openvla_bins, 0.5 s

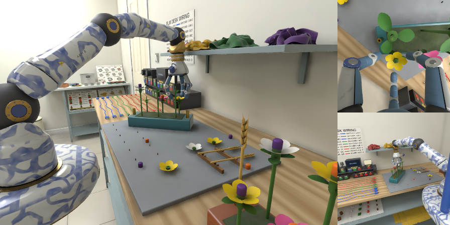R 50 -79 886, 7 97 22, -65 -12 75, 62, tips 0 -39 147, 34 20 146, -34 20 146. Base. Camera 323, -3 -96 -28

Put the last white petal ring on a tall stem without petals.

125 102 110 130 138 129 113 128 128 128 128 128 128 128 128 128 128 128 128
